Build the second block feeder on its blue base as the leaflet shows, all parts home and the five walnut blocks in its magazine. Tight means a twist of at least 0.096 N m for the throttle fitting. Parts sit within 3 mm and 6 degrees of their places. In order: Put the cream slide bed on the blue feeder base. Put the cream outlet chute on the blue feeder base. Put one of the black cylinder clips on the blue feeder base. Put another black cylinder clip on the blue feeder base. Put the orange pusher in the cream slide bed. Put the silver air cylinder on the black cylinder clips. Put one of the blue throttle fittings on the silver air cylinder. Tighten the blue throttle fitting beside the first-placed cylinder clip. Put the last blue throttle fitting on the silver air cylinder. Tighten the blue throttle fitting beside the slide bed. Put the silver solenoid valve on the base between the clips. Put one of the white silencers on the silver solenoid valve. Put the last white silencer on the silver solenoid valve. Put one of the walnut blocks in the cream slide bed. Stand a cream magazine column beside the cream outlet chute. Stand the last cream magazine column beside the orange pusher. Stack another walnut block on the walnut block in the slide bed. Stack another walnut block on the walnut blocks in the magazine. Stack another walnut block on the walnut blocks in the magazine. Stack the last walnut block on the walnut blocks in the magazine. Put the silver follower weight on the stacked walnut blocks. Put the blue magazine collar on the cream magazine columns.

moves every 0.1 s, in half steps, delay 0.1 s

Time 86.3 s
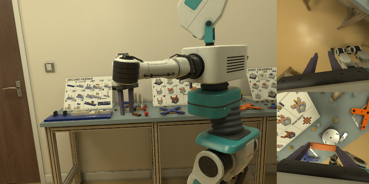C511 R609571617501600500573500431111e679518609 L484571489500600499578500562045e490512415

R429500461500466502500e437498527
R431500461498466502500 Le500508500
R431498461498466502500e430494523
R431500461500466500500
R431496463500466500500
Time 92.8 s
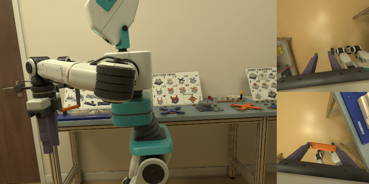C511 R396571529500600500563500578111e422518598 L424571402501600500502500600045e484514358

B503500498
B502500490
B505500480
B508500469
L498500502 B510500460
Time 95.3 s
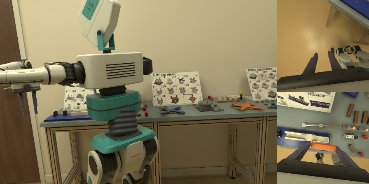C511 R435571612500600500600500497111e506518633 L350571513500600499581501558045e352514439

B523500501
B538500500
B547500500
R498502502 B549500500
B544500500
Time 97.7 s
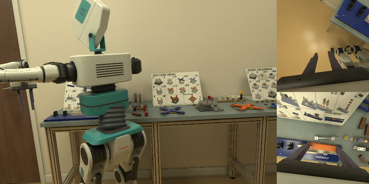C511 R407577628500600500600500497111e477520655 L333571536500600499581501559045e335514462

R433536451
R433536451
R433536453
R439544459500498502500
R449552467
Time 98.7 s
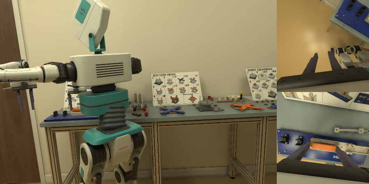C511 R386596613499600500600501499111e454529644 L333571536500600499581500559045e335513462

hold
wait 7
R500502500502500498500
R500506500
R500506500
R500508500
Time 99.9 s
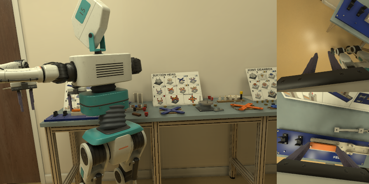C511 R386597613500600501600500499111e454529644 L333571536500600499581500559045e335513462

R500508502
R500500500
hold
R500500500
hold
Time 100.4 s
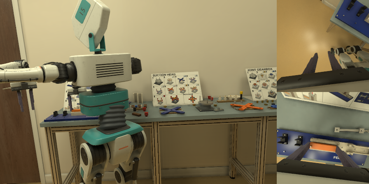C511 R386597613500600501600500499111e454530644 L333571536500600499581500559045e335514462

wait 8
R502500502
hold
R500502502
R500504500
R500504498
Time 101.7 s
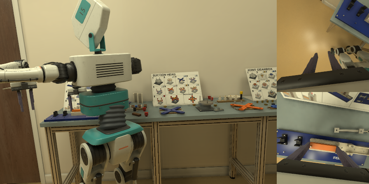C511 R386598613500600501600500499111e454530644 L333571536500600499581500559045e335513462

R500506500
R498508500
R498508500
R500508500
R500508500
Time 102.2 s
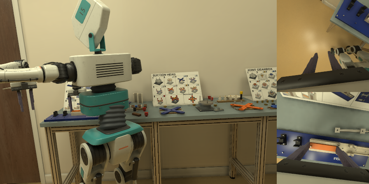C511 R386600613500600501600500499111e454531644 L333571536500600499581500559045e335513462

R500508500
R500510498
R500510498
R500508500
R502510500
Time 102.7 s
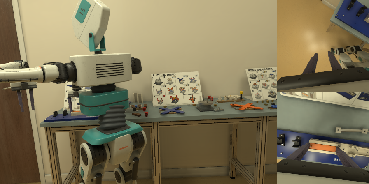C511 R385601613499600500600501499111e454532644 L333571536500600499581500559045e335513462

R500500500500500500500
hold
R500500500500500498500
hold
hold
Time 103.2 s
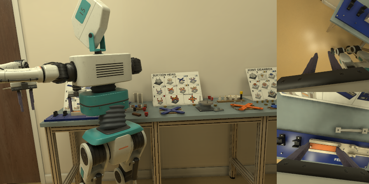C511 R385601613500600500600500499111e454532644 L333571536500600499581500559045e335514462

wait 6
R502502500500500500514
R502502500500500500507
hold
hold
R498498500
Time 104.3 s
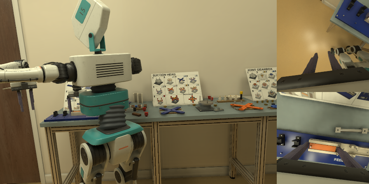C511 R386602613500600500600500498124e454532644 L333571536500600499581500559045e335513462

hold
hold
hold
R500488500
R500476500
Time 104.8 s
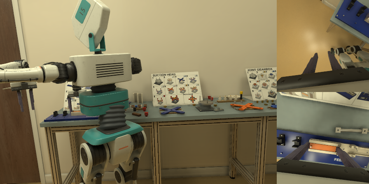C511 R385600613500600500600500499118e454531644 L333571536500600499581500559045e335514462

R500462502
R504452502
R522446508
R544446513
R564454521
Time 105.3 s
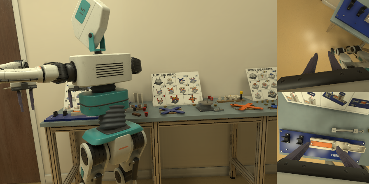C511 R391587615499600500600501499118e458525647 L333571536500600499581500559045e335513462

R576466522500502498500
R580472522
R579472524
R581470524
R581468524
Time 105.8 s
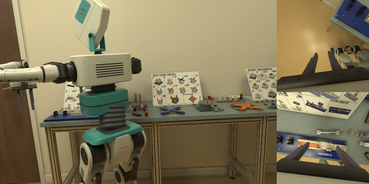C511 R412578621499600501600501498118e478521655 L333571536500600499581500559045e335513462

R579468524
R575470525498500498500
R558478519
R540486511
R520492506
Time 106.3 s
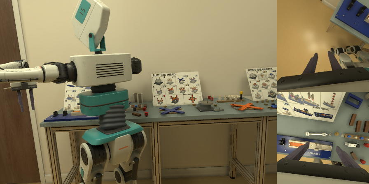C511 R430571627499600500600501498118e497518657 L333571536500600499581500559045e335513462

hold
hold
hold
hold
B500500494
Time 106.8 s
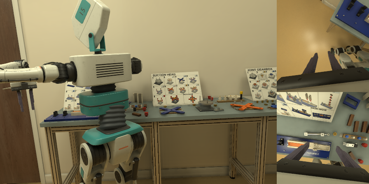C511 R430571627500600500600500498118e497518657 L333571536500600499581500559045e335513462

B500500485
B499500474
R502500500500502500500 L500500502 B499500464
R502500500 B499500455
B499500446
